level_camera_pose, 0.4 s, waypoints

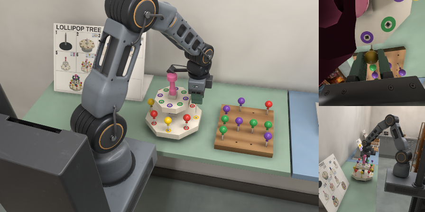R 90 745 866, -1 100 -1, 25 1 97, 26. Base. Camera 894, -4 67 74, 100 6 0
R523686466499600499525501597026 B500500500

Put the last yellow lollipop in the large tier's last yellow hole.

R523688466500600500525501597020
